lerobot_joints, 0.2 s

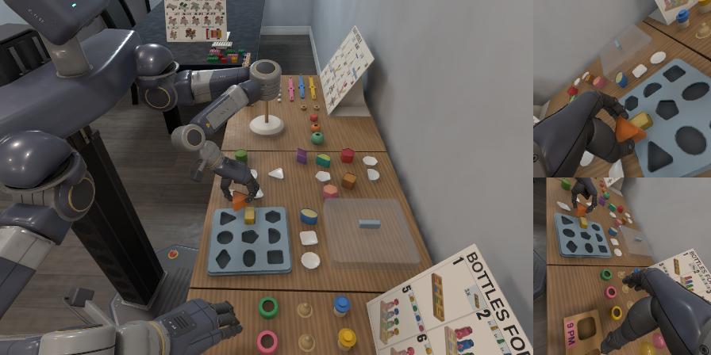R joints 85 79 -65 94 110 -92 -48, 400 -361 214, 0 0 -100, 50 86 0, 96, tips 15 -12 123, 21 106 124, 4 106 125, -13 107 122, -28 104 102. L joints 18 89 -103 131 51 -104 127, 338 70 101, 0 0 -100, -97 -25 0, 36, tips 15 -22 124, 24 -71 125, 6 -76 125, -10 -43 56, -22 -41 51. Torso joints 492. Camera 564 -514 759, -17 71 -68, 97 22 -2
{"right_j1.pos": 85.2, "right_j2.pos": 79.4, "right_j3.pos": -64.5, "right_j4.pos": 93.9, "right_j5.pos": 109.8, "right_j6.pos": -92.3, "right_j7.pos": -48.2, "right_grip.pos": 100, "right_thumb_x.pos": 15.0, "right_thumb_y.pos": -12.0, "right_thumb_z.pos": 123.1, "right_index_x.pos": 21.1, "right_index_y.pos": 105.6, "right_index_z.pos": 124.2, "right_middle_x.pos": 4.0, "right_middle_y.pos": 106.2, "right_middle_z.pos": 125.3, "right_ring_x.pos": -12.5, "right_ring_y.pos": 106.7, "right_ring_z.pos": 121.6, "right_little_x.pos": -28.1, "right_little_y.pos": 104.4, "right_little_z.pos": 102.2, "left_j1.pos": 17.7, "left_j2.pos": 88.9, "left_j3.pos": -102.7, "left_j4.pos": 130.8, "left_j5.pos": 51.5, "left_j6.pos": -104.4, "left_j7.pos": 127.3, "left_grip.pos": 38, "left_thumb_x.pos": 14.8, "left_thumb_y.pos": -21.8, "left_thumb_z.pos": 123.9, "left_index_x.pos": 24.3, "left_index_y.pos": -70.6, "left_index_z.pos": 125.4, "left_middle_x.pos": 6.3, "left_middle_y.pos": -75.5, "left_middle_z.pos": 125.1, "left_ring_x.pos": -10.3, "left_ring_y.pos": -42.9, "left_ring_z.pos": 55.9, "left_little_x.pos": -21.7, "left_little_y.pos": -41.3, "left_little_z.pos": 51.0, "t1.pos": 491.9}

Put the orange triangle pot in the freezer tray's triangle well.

{"right_j1.pos": 84.8, "right_j2.pos": 80.4, "right_j3.pos": -63.6, "right_j4.pos": 93.6, "right_j5.pos": 110.6, "right_j6.pos": -92.9, "right_j7.pos": -47.6, "right_grip.pos": 100, "right_thumb_x.pos": 14.9, "right_thumb_y.pos": -11.9, "right_thumb_z.pos": 123.1, "right_index_x.pos": 21.1, "right_index_y.pos": 105.6, "right_index_z.pos": 124.3, "right_middle_x.pos": 3.9, "right_middle_y.pos": 106.2, "right_middle_z.pos": 125.3, "right_ring_x.pos": -12.6, "right_ring_y.pos": 106.7, "right_ring_z.pos": 121.6, "right_little_x.pos": -28.2, "right_little_y.pos": 104.3, "right_little_z.pos": 102.2, "left_j1.pos": 8.8, "left_j2.pos": 93.8, "left_j3.pos": -105.0, "left_j4.pos": 132.0, "left_j5.pos": 58.3, "left_j6.pos": -104.3, "left_j7.pos": 138.2, "left_grip.pos": 22, "left_thumb_x.pos": 16.3, "left_thumb_y.pos": -38.5, "left_thumb_z.pos": 120.1, "left_index_x.pos": 22.7, "left_index_y.pos": -63.3, "left_index_z.pos": 123.3, "left_middle_x.pos": 6.3, "left_middle_y.pos": -65.4, "left_middle_z.pos": 122.3, "left_ring_x.pos": -10.1, "left_ring_y.pos": -42.4, "left_ring_z.pos": 55.9, "left_little_x.pos": -21.3, "left_little_y.pos": -41.3, "left_little_z.pos": 51.0, "t1.pos": 482.0}
